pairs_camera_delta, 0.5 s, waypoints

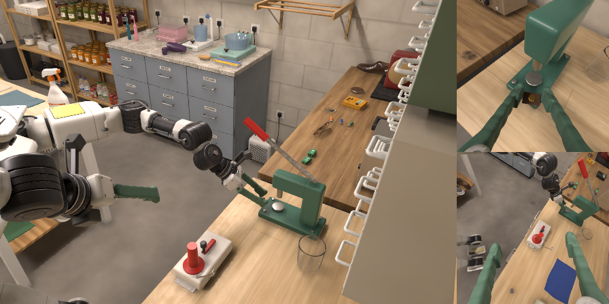R -215 108 682, 20 24 95, 94 -33 -11, 124. L 118 159 1172, 74 57 35, -4 56 -82, 35. Camera 873, 0 -82 -57

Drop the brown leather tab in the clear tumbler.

R: position x=+0 y=+0 z=+0 | L: position x=-7 y=+28 z=-94 rotation rx=-1.4 ry=+9.7 rz=-2.1 grip=-2
